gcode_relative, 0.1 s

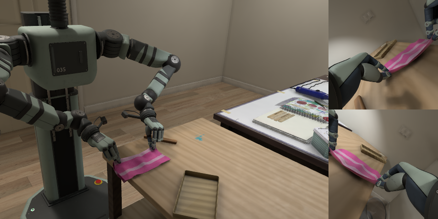R 483 -3 28, 40 30 -87, 91 0 42, 0, tips 13 32 105, 15 43 105, 5 38 53, -8 36 47. L 477 152 25, 40 -28 -87, -91 0 -41, 0, tips 14 -31 105, 14 -43 105, 5 -38 53, -8 -36 47. Camera 1144 -388 544, -69 61 -39, 64 76 5

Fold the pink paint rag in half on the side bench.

T1 G91 G1 X-1.2 Y-0.3 Z-0.9 A0.1 B-0.2 C-0.2 S0.0
T2 G91 G1 X-2.2 Y0.6 Z-1.1 A-0.1 B-0.2 C0.0 S0.0
